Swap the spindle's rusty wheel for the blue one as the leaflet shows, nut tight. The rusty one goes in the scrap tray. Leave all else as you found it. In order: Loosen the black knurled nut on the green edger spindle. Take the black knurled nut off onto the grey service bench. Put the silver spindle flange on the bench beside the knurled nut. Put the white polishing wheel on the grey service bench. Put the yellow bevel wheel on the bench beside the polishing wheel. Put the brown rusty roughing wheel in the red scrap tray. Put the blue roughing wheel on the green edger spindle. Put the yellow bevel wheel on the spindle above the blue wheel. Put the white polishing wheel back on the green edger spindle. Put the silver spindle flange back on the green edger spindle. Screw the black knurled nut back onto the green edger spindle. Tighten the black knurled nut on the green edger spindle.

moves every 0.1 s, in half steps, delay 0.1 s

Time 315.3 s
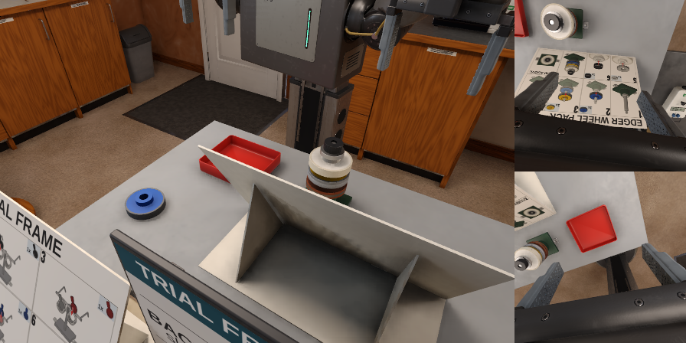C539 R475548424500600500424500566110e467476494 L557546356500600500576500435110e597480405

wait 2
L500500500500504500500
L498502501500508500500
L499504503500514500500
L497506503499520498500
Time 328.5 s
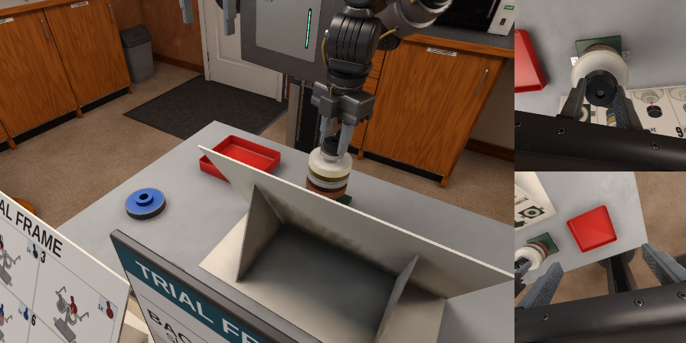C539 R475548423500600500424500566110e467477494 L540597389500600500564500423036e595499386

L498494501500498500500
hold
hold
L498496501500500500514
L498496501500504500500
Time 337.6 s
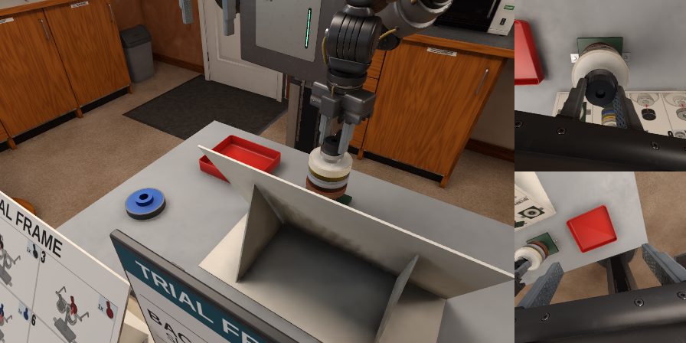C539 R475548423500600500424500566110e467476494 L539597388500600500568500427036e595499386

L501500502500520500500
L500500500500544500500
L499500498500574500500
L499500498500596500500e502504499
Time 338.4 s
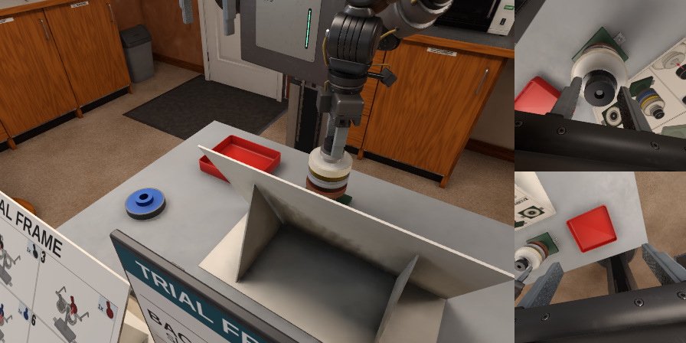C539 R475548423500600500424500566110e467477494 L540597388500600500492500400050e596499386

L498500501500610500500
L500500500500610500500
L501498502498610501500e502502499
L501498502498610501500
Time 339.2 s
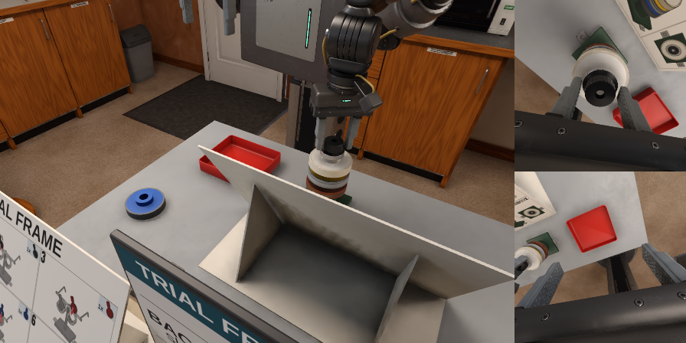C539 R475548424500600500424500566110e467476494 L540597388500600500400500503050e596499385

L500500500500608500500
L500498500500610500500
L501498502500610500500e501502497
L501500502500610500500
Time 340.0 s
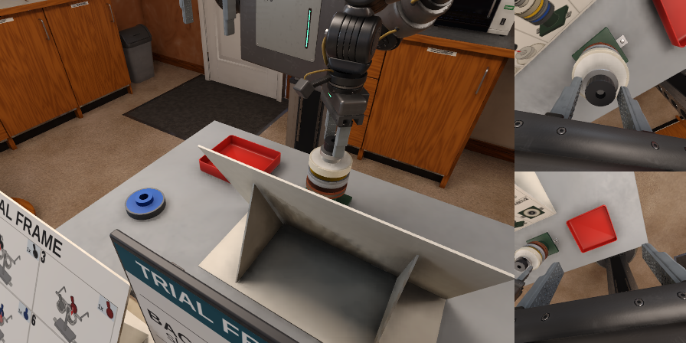C539 R475548423500600500424500566110e467476494 L540597388500600500497500600050e595499385

L498500501500610500500
L500500500500610500500
L500500500500608500500
L500500500500610500500e503504497
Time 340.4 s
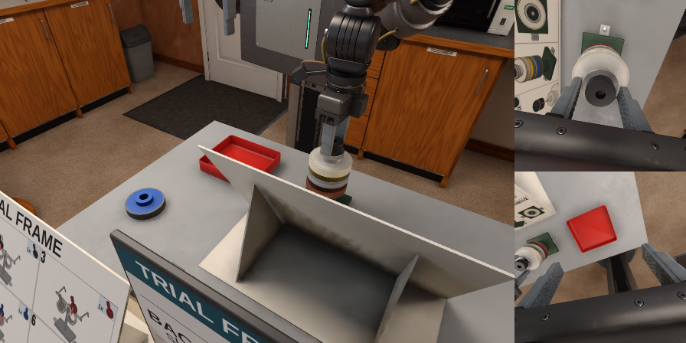C539 R475548423500600500424500566110e467477494 L539597388500600500567500574050e595500385

L500498500500608500500
L500500500500606500500
L500500500500590500500
L501500502500566500500
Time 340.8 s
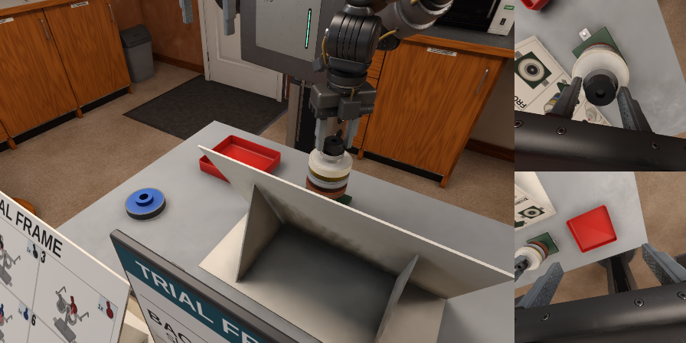C539 R475548423500600500424500566110e467477494 L539597388500600500600500509050e596500385

L501498502500536500500
hold
hold
hold
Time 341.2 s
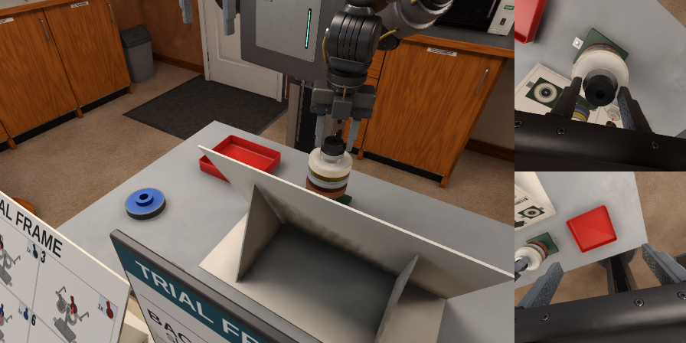C539 R475548424500600500424500566110e467477494 L540596389500600500597500478050e596500385

L500500500500500500460
L500500500500500500460
L500500500500500500460
L498500501500500500460
L500500500500500500490
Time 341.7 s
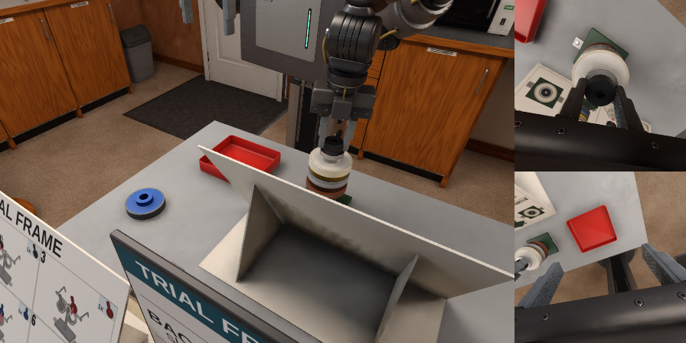C539 R475548424500600500424500566110e467477494 L540596388500600500598500478037e596500385

L500500500500500500490
L500500500500500500490
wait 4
L500500500500480500500
L500500500500456500500e501504496
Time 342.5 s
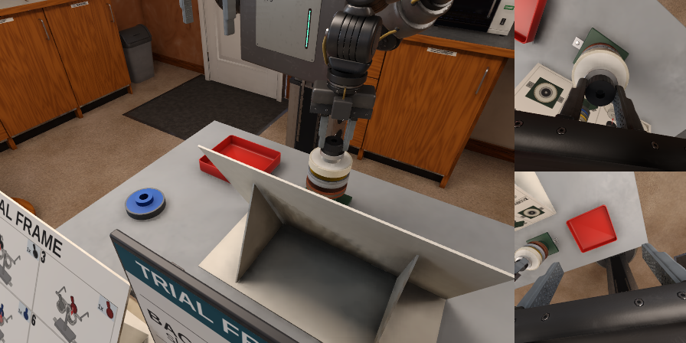C539 R475548424500600500424500566110e467477494 L540596388500600500598500478037e596500385

L500500500500430500500
L500500500500412500500
L500500500500400500500
L500500500500398500500e502502499
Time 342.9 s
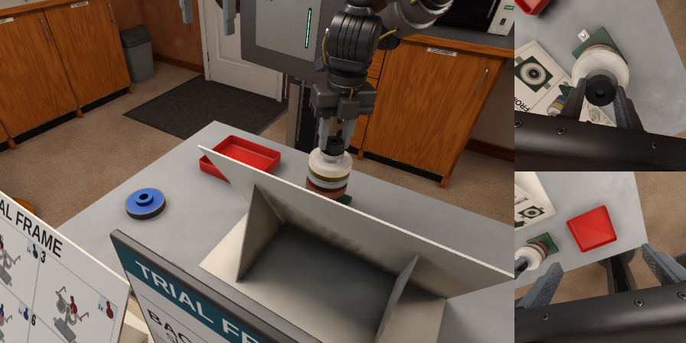C539 R475548424500600500424500566110e467476494 L540596388500600500598500521037e596500385

L500500500500396500500
L500500500500396500500
L500498500500398500500
L501498502500396500500
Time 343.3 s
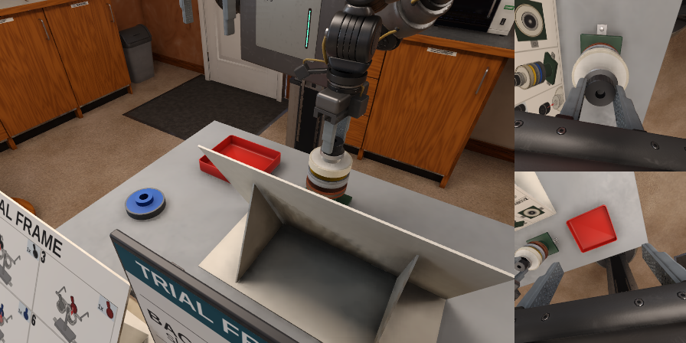C539 R475548424500600500424500566110e467477494 L540596388500600500561500579037e596500385

L501498502500396500500e504504499
L501498502500398500500
L501498502500398500500
L501498502500398500500
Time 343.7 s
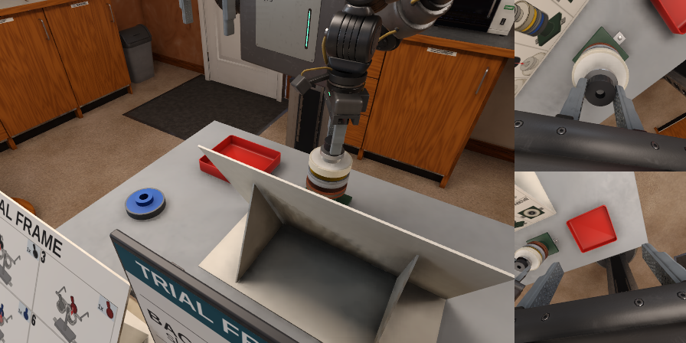C539 R475548423500600500424500566110e467477494 L540596388500600500494500600037e596500385

L500498500500396500500
L500496500500398500500e502500499
L500496500500398500500
L500496500500398500500
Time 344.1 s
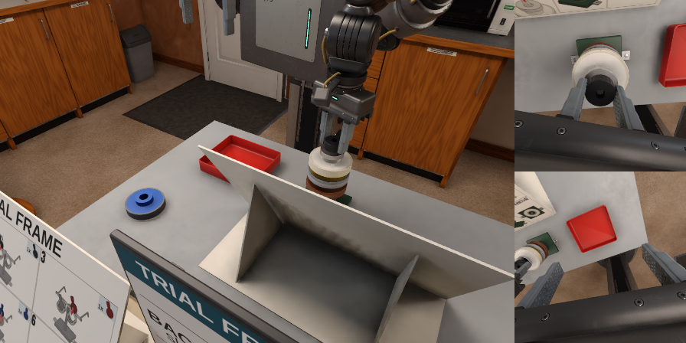C539 R475548423500600500424500566110e467477494 L540596389500600500430500572037e596499385

L500496500500398500500
L500496500500396500500
L500496500500396500500e502502499
L500496500500396500500
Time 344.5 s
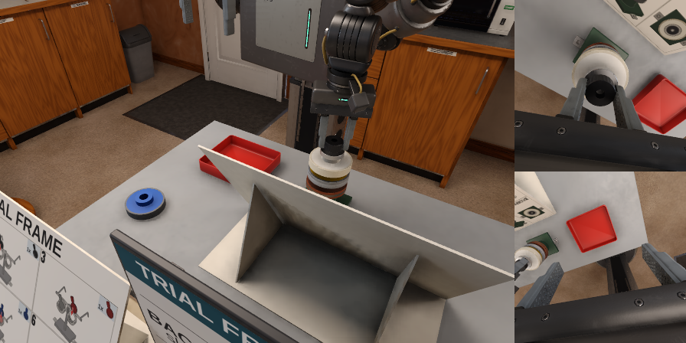C539 R475548423500600500424500566110e467477494 L540596389500600500400500510037e596499386

L500496500500396500500
L500494500500398500500
L500494500500396500500e503498501
L500494500500398500500
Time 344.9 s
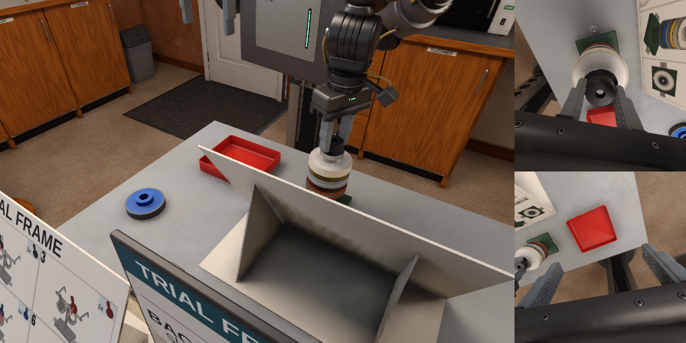C539 R475548423500600500424500566110e467477494 L540596389500600500419500442037e596499386

L500494500500396500500
L500494500500398500500
L500494500500398500500e501500502
L500494500500396500500
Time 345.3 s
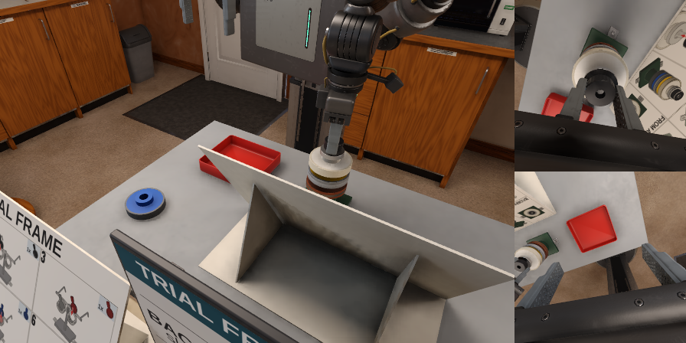C539 R475548423500600500424500566110e467476494 L539596389500600500476500403037e596498386

L500494500500398500500
L500494500500402500500
L500494500500416500500e503500501
L501494502500438500500
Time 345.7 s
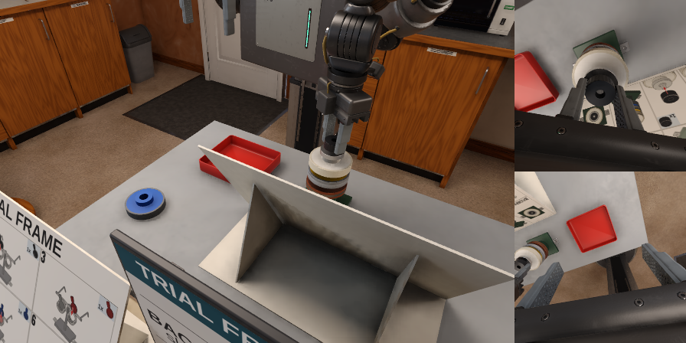C539 R475548423500600500424500566110e467476494 L539596389500600500545500411037e596498386

L501494502500466500500
hold
hold
hold
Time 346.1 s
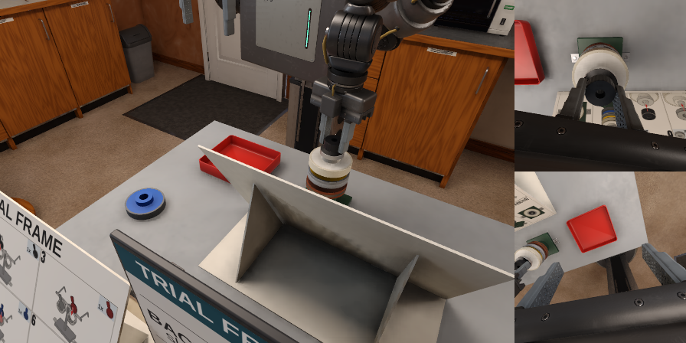C539 R475548423500600500424500566110e467476494 L539596388500600500568500427037e596499386

L501496502500500500514
L501498502500504500513
L501500502500520500500
L500502500500544500500
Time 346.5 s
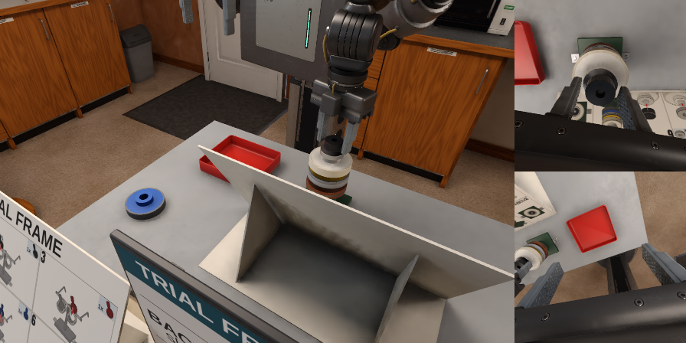C539 R475548424500600500424500566110e467476494 L540596389500600500567500426051e596498386

L500502500499574498500
L500500500499596498500
L498500501500606500500e499504498
L498498501500608500500
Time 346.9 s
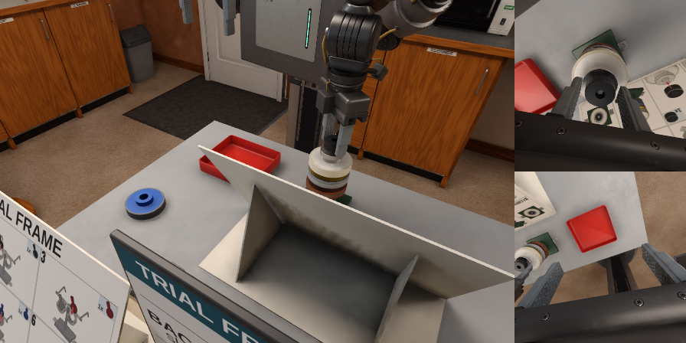C539 R475548423500600500424500566110e467476494 L540596389500600500520500402050e595498386

L500500500500610500500
L502500499500610500500e501502497
L500500500500608500500
L500500500500610500500
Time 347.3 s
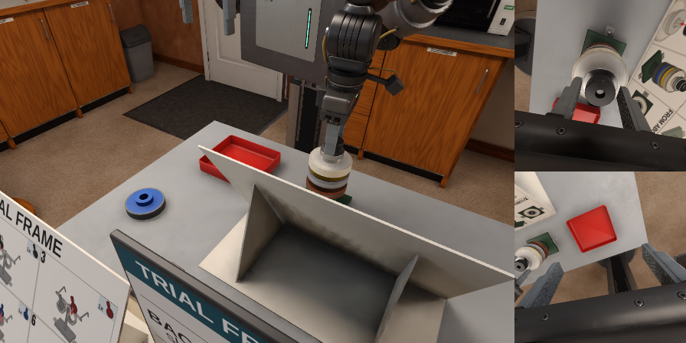C539 R475548423500600500424500566110e467476494 L540596389500600500447500415050e596499386

L500500500500610500500e500502500
L500498500500610500500
L501498502500608500500
L500498500500610500500e502502499
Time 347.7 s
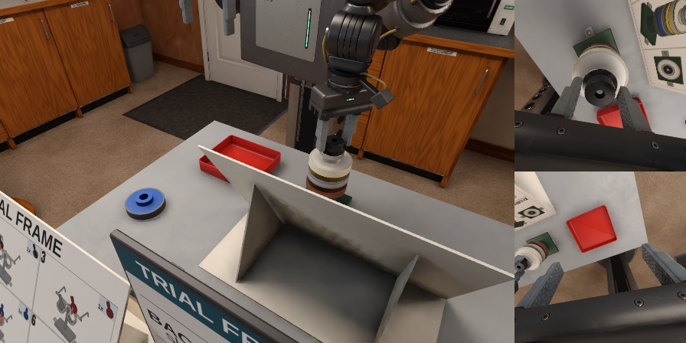C539 R475548424500600500424500566110e467477494 L540596388500600500403500474050e596499386

L500500500500612500500
L500500500500610500500
L500500500498608501500
L500500500498608501500e503504497
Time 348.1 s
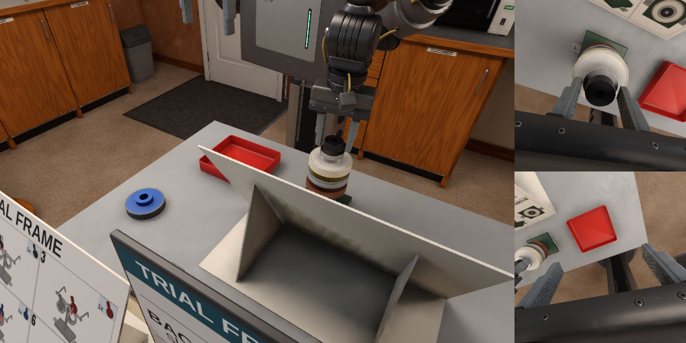C539 R475548423500600500424500566110e467477494 L540596388500600500412500548050e596499386

L501500502500610500500
L501500502500610500500
L500500500500610500500
L500500500500610500500
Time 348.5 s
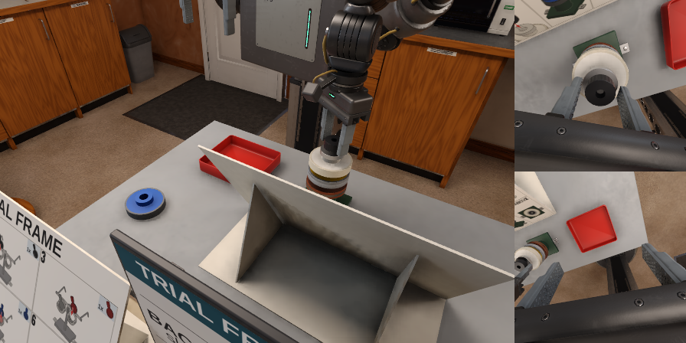C539 R475548423500600500424500566110e467477494 L540596388500600500469500595050e596499385

L500500500500610500500e501504497
L498500501500610500500
L500500500500612500500
L500500500500610500500e499502498
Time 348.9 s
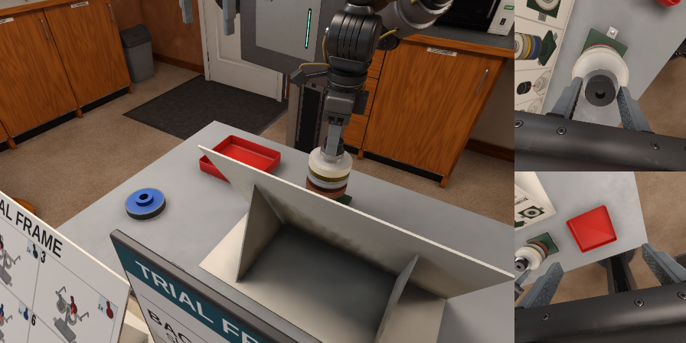C539 R475548424500600500424500566110e467477494 L540596388500600500543500590050e596499385

L500498500500610500500
L499498503500608500500
L500500500500610500500e500502500
L500500500500608500500
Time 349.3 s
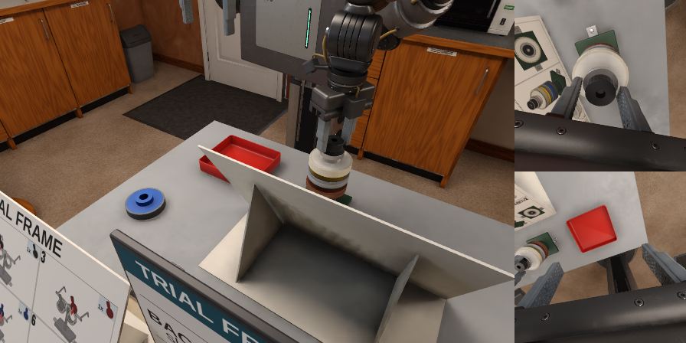C539 R475548423500600500424500566110e467476494 L539596388500600500593500536050e596499385

L500500500500588500500
L500498500500564500500
L500500500500536500500
hold
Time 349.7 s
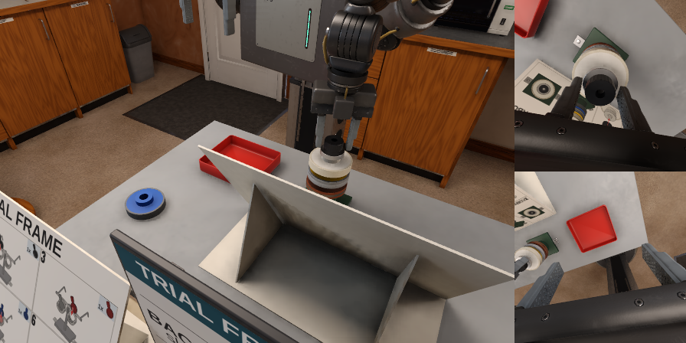C539 R475548423500600500424500566110e467477494 L540596388500600500598500481050e596499385

hold
hold
L501498502499500498460
L501498502499500498460
L498500501500500500460
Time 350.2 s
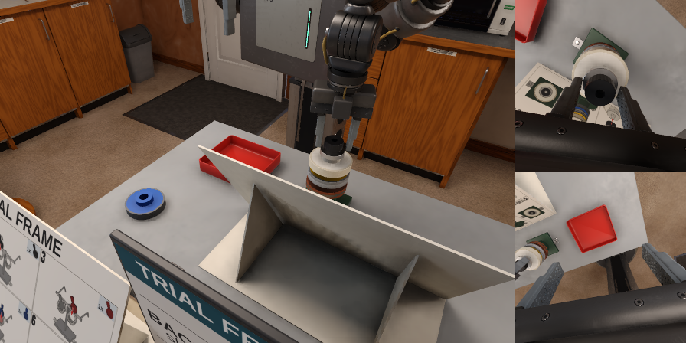C539 R475548423500600500424500566110e467477494 L540596388500600500598500478049e596499385

L498500501500500500460
L500500500500500500490
L500500500500500500490
L500500500501500502490
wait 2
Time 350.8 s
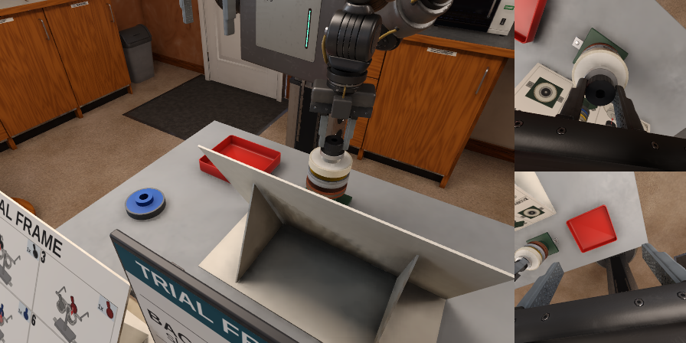C539 R475548424500600500424500566110e467477494 L540596388500600500598500478037e596499385

hold
hold
L500500500500480500500e502506495
L498500501500458500500
L500500500500430500500
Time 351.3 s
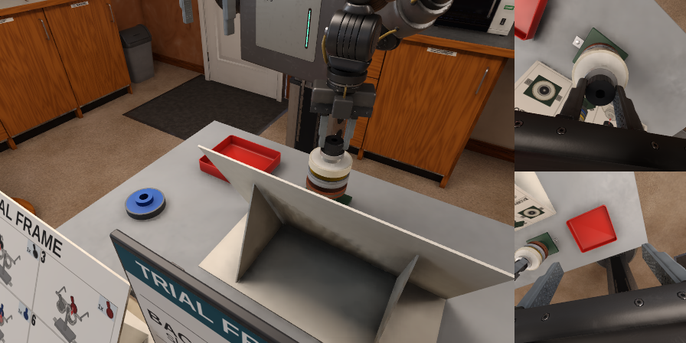C539 R475548424500600500424500566110e467476494 L540596388501600500599499486037e596499385

L500500500500410500500
L500500500500400500500
L498498501500396500500e502502499
L498498501500398500500
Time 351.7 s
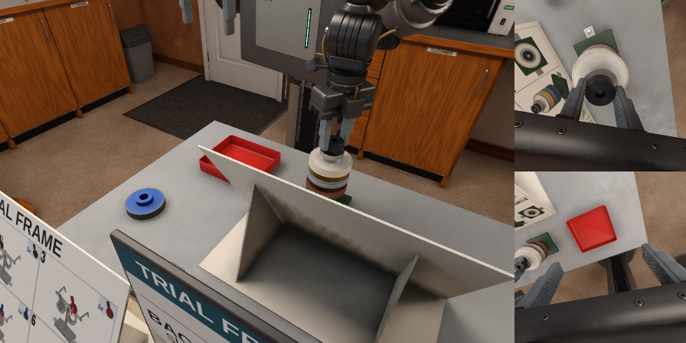C539 R475548424500600500424500566110e467476494 L540596388500600500589500546037e596499385

L498498501500398500500
L500498500498398501500
L500498500500396500500
L500498500500396500500e502502499
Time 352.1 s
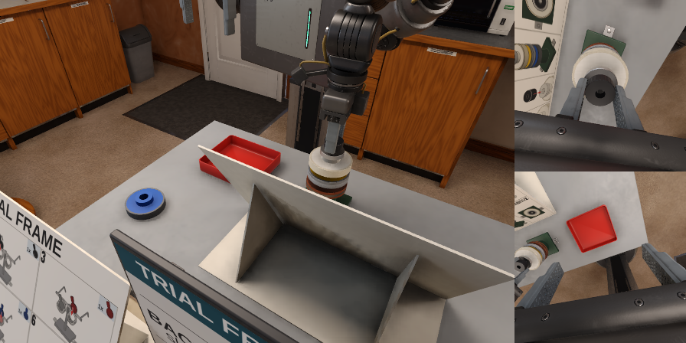C539 R475548423500600500424500566110e467477494 L540596388500600500538500592037e596499385

L500498500500396500500
L500498500500396500500
L500498500500396500500
L500498500500398500500e500500500
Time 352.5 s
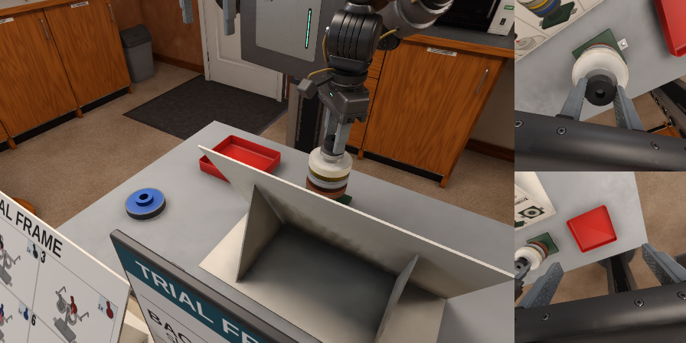C539 R475548423500600500424500566110e467477494 L540596388500600500467499595037e596499385

L500498500500398500500
L500496500500398500500
L501496502499398498500e500500500
L500496500500398500500
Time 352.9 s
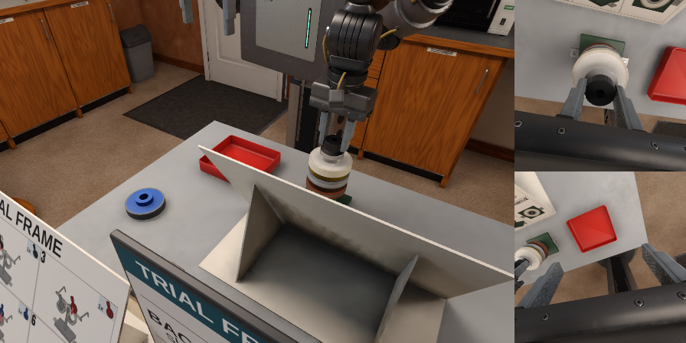C539 R475548423500600500424500566110e467476494 L540596389500600500414500551037e596499386

L500496500500396500500
L500496500500396500500
L501496502500398500500
L500496500500398500500
